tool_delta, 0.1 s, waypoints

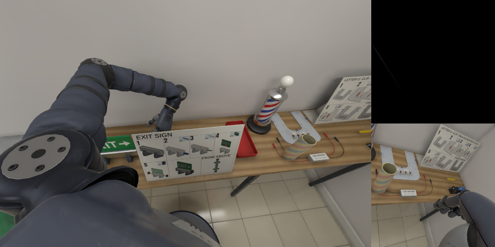R 546 337 52, 0 100 0, 56 0 83, 96, tips 15 -12 123, 21 106 124, 4 106 125, -13 107 122, -28 104 102. L -169 539 376, -74 67 -7, -12 -3 99, 53, tips 15 -13 125, 24 -81 125, 6 -81 126, -10 -40 66, -21 -39 59. Base. Head 34 52. Camera 725, 0 79 62, 100 0 0

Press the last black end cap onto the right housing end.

done
